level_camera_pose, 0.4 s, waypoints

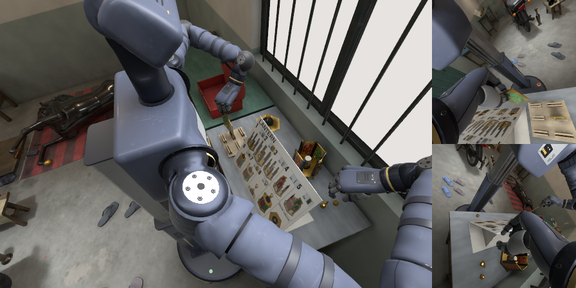R 277 609 232, -4 100 6, -93 -6 35, 7, tips 15 31 125, 16 62 125, 6 43 74, -10 40 66, -21 39 60. L -50 630 647, -4 100 -4, 77 6 64, 0, tips 15 -40 124, 17 -53 126, 7 -43 66, -10 -40 58, -21 -39 53. Base. Camera 1733, -11 79 60, 99 14 0
R569652308496600506407494535007t500500500i500500500m500500500r500500500l500500500 L488657412496600496577506564000t500500500i500500500m500500500r500500500l500500500 B500500500

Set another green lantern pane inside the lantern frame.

L498636406497600495562506578000t501488496i501511495m500499498r499499498l500499499
